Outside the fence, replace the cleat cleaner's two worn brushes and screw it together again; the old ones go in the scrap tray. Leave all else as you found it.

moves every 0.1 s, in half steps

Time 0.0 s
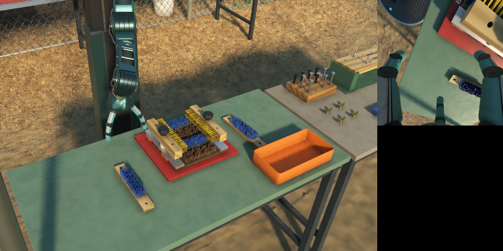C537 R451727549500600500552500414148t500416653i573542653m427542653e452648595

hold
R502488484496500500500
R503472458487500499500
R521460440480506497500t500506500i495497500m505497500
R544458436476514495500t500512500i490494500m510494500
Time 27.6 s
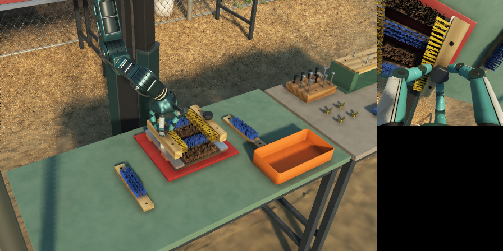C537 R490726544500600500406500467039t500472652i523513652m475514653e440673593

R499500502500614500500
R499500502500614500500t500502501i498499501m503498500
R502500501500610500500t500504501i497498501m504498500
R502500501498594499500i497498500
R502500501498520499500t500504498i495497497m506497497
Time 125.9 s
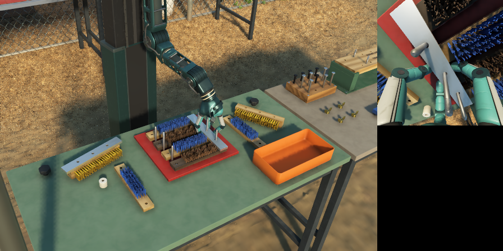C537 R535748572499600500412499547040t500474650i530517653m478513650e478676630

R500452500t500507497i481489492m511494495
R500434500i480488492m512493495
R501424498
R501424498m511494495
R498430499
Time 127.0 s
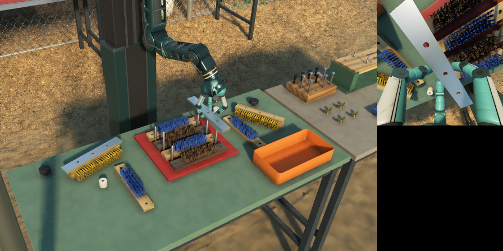C537 R535725572498600498412499547039t500475650i530518653m479512650e477676631

Rt500505498i481489492m509495496
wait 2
R519490512499494502500
R539486526499490502500
R561496541499486502500
R573512550502482501500
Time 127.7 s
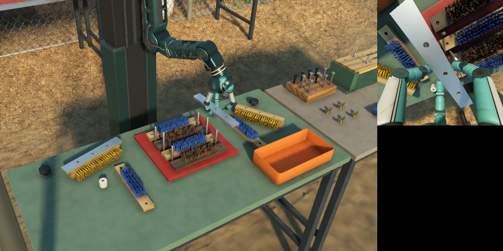C537 R544724579497600498408498540039t500475650i530518653m479512650e479676629

R580520553500480500500
R580522554500480500500
R580522554500480500500
R580522554500480500500
R578522554500480500500
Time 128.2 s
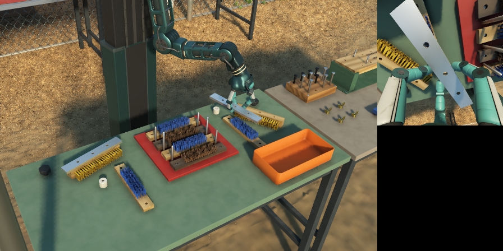C537 R566730593497600497403497522039t500475650i530518653m479512650e489675625

R579520552500480500500
R580520553500480500500
R580522554500480500500
R578522554500480500500
R575524550500480500500
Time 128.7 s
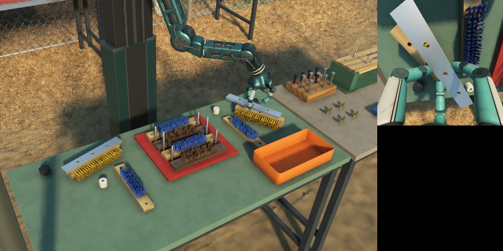C537 R587737607496600496400496504039t500475650i530518653m479512650e505671624

R559528540500484500500
R539532526501490498500
R518520514
hold
hold
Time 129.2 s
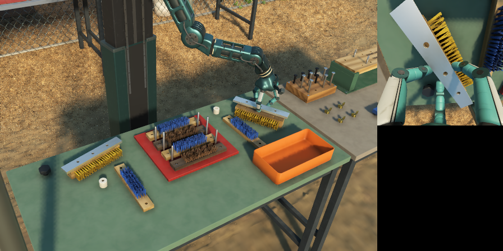C537 R594742613497600496400497497039t500475650i530518653m479512650e515667625

hold
hold
hold
R501508498
R499516497
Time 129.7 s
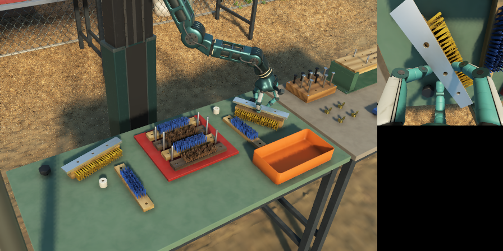C537 R594743612497600496400497497039t500475650i530518653m479512650e515667624

R499518497
R500514500
R500508500t500499500i487492495m503498499
Rt500490502i498499499m492505502
R498500499t500483503i506503500m485509503
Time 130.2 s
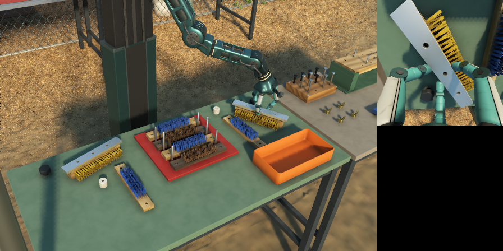C537 R594746612497600496400497498043t500472650i531518653m478513650e517666624

Rt500484502i507504500m484509502
Rt500489501i508504500m488507501
Rt500497500i504502500m495503500
hold
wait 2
R500468500
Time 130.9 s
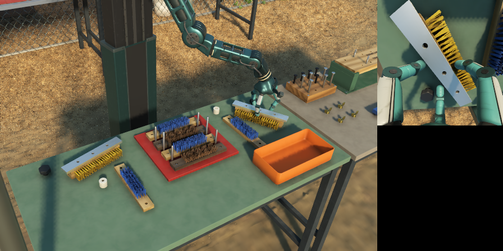C537 R594746612497600496400497497070t500457652i538522653m462522653e517667624

R498434499
R496410499
R488404493t500503500i497498500m502499500
R462420477t500505500i495497500m504497500
R433448461
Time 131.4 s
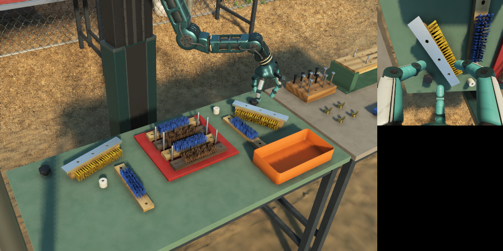C537 R592727611498600496400498497068t500458653i536521653m463521653e510670624

R414476452i496498499m504498499
R407492447502498501500t500508498i491495497m510494497
R403500445t500501500i499500500m501499500
R405502446502500501500i502501501
R407502447
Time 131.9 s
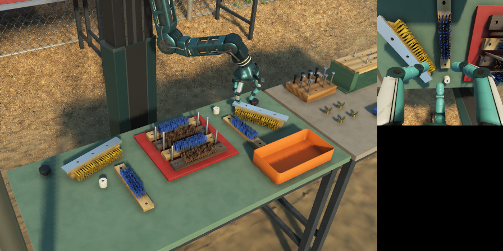C537 R569722598498600497400498497052t500465652i530517652m470517651e491675624

R407502447500500500500
R407502447501500498500
R405500446
R406500444502500501500
R408500445
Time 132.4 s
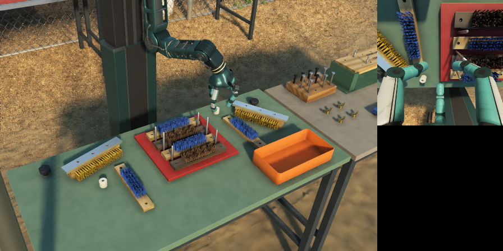C537 R541722582500600498400500497058t500463652i533519653m468519652e479676629

R407500447
R407502447
R407502447502500501500
R409508447
R421532454
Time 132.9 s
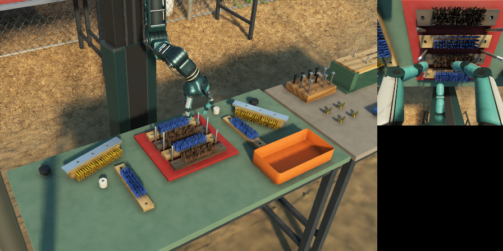C537 R519722569500600500400500497058t500463652i533519653m468519652e478676629

R441560464
R467572481
R488566493
R498540499500500500500
R502514501
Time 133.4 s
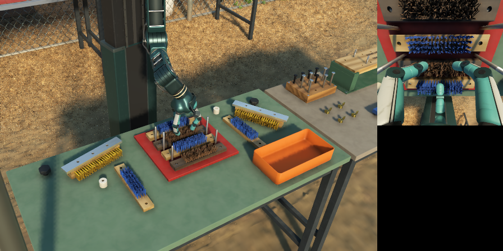C537 R508738563500600500400500497058t500463652i533519653m468519652e478676627

hold
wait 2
R500500500
hold
hold
R500516500
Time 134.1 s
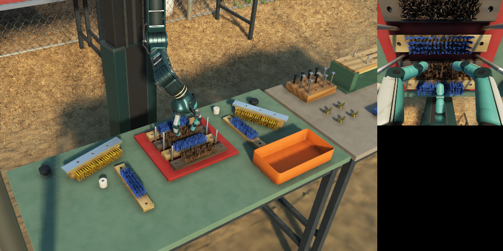C537 R508738563500600500400500497058t500463652i533519653m468519652e478676627

R497530501t500503500i497498500m502499500
R498534499t500505500i495497500m504498500
R500528500t500505500
R500516500t500505500i495497500m504498500
Rt500502499i497499499m503498499
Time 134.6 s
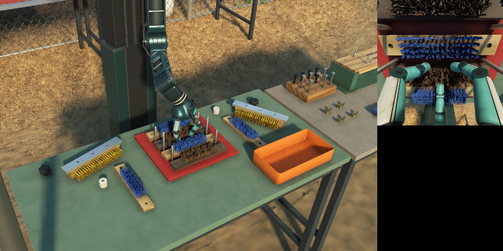C537 R508745563500600500400500497050t500468653i528516653m469518653e478676626

Rt500504499i494496498m508496498
Rt500507497i490494496m512493496
Rt500508497m513493496
Rt500508497i489494496m514492495
Rt500507498i491495497m513492496
R502494501502500501500t500506499i491496497
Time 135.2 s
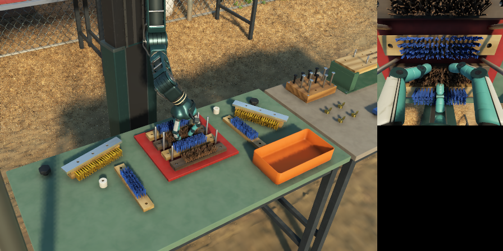C537 R508745563500600500400500497046t500471651i525515651m470517652e478676626

R503484499i491496498
R501466498i492497498
R501448498i492497498
R500440500t500505498i492495497
R500444500
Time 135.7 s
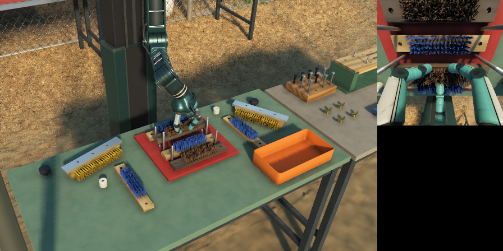C537 R508735563500600501400500497044t500472651i524514652m469518653e478676626

R500466500
hold
hold
hold
hold
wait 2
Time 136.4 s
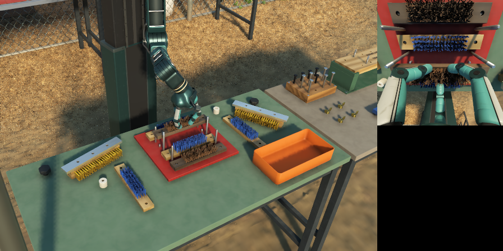C537 R508731563500600501400500497044t500472651i523513651m469518653e478676626

R500468500
R503438499
R518420498498502499500
R541424499498506499500
R569450499496508499500
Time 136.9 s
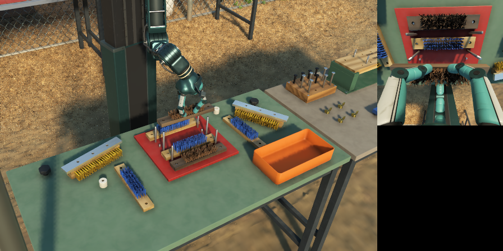C537 R512716562500600500400500499044t500473651i523513651m469518653e479676624

R591482497494510498500
R602500497493510495500
R605506496491512495500
R605506496491512495500
R601506499491512495500
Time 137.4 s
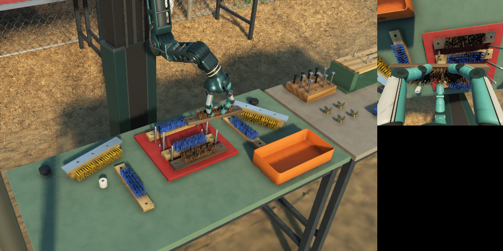C537 R541715561503600493401503509044t500473651i523513651m469518653e484675620

R589506498493510497500
R570506497494508498500
R539502498
hold
R498500499
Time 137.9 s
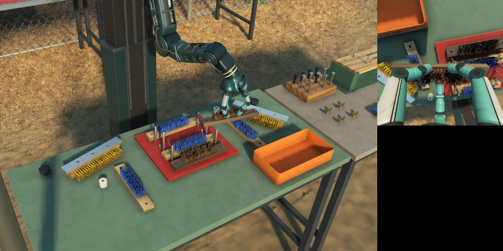C537 R554716561503599489401505514044t500473651i523513651m469518653e490674617

hold
R498500499498500499500 B501500500
B508500500
B521500500
B536500500
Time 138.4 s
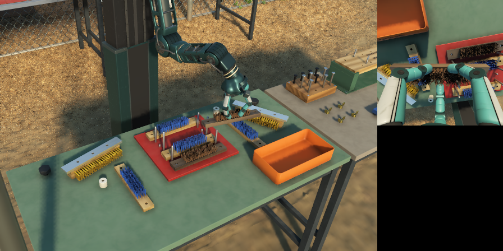C537 R556715558504599488401506514044t500473651i523513651m469518653e492674614

B549500500
B557500500
R505504493502500501500 B560500500
B557500500
B551500500
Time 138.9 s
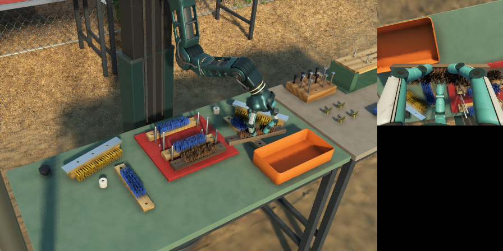C537 R578716534504599489401505514044t500473651i523513651m469518653e512674593

B541500500
B527500500
B512500500
hold
hold
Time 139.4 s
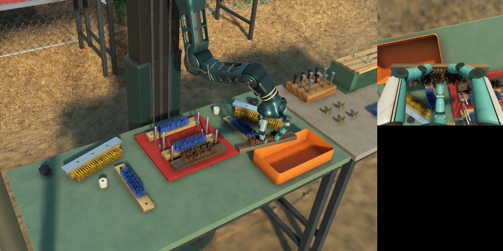C537 R584716527504599489401505514044t500473651i523513651m469518653e520674583

hold
hold
hold
R534512500498496499500
R564520506496492499500
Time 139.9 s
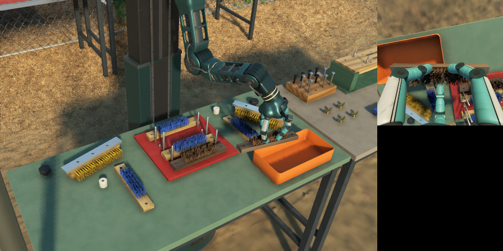C537 R588718527504599488401506512044t500473651i523513651m469518653e521674583

R588524511496488499500
R601528511494486498500
R607532511495484496500
R603532510495484496500
R591526508495488496500
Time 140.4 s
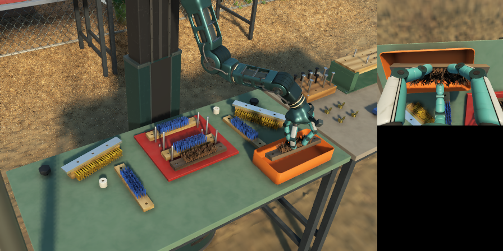C537 R614726530507599484400507499043t500473651i523513651m469518653e536669577

R572520507497490497500
R541510505
R514502503499498497500
hold
R498498499
